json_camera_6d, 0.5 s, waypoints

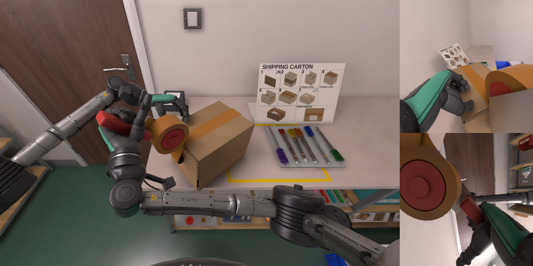R -148 -76 397, 23 -96 16, -74 -7 67, 45, tips 3 -20 118, 21 42 65, 6 38 66, -6 32 63, -13 27 69. L -68 -37 573, 51 79 35, -80 58 -16, 27, tips 15 -26 124, 21 -68 125, 4 -68 125, -12 -69 122, -28 -71 109. Base. Head 0 45. Camera 1432, 0 -69 -72
{"right": {"position": [-0.148, -0.076, 0.397], "rotation": [0.628, 0.272, 0.729, -0.743, -0.071, 0.666], "gripper": 0.045, "thumb": [0.003, -0.020, 0.118], "index": [0.021, 0.042, 0.065], "middle": [0.006, 0.038, 0.066], "ring": [-0.006, 0.032, 0.063], "little": [-0.013, 0.027, 0.069]}, "left": {"position": [-0.068, -0.037, 0.573], "rotation": [0.333, 0.198, -0.922, -0.795, 0.584, -0.162], "gripper": 0.027, "thumb": [0.015, -0.026, 0.124], "index": [0.021, -0.068, 0.125], "middle": [0.004, -0.068, 0.125], "ring": [-0.012, -0.069, 0.122], "little": [-0.028, -0.071, 0.109]}, "base": [0.000, 0.000, 0.000], "head": [0.000, 0.786]}

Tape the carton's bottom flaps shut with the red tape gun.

{"right": {"position": [-0.156, -0.070, 0.396], "rotation": [0.600, 0.315, 0.735, -0.758, -0.069, 0.648], "gripper": 0.046, "thumb": [0.002, -0.019, 0.118], "index": [0.021, 0.045, 0.062], "middle": [0.005, 0.039, 0.065], "ring": [-0.008, 0.034, 0.059], "little": [-0.006, 0.029, 0.062]}, "left": {"position": [-0.069, -0.030, 0.579], "rotation": [0.335, 0.197, -0.922, -0.798, 0.579, -0.166], "gripper": 0.046, "thumb": [0.008, -0.007, 0.125], "index": [0.021, -0.068, 0.125], "middle": [0.004, -0.068, 0.125], "ring": [-0.013, -0.069, 0.122], "little": [-0.028, -0.071, 0.109]}, "base": [0.000, 0.000, 0.000], "head": [-0.001, 0.785]}
